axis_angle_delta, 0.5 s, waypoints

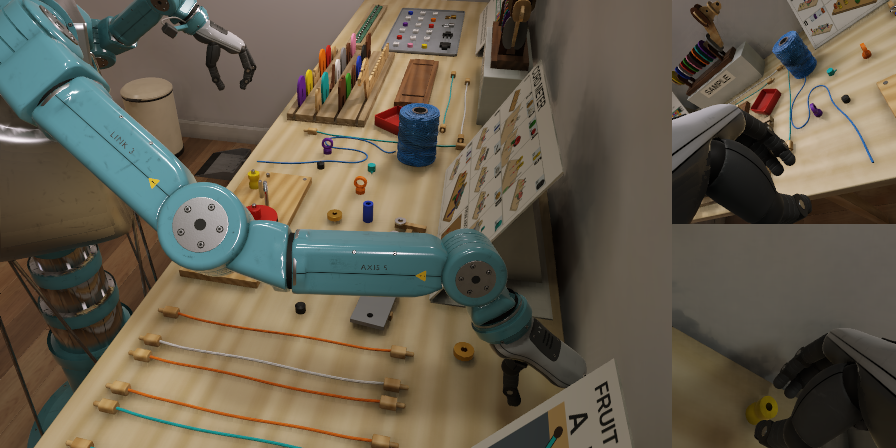R 486 -711 60, 0 0 -100, 58 -81 1, 37, tips 15 21 124, 21 72 125, 4 73 125. L 425 188 163, 0 -1 -100, -96 29 0, 32, tips 15 -23 124, 22 -70 125, 4 -71 125. Base. Camera 79 -971 643, 37 72 -59, 88 -47 -1

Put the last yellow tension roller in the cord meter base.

right position: 0.5 -0.4 -0.9; rotation: -0.69 0.41 0.60 0.1; gripper: 3.4; thumb: 0.0 0.1 0.0; index: 0.0 -0.1 0.0; middle: 0.0 -0.2 0.0
left gripper: 3.2; thumb: 0.0 0.0 0.0; index: 0.0 0.0 0.0; middle: 0.0 0.0 0.0
base: 0.0 0.0 0.0
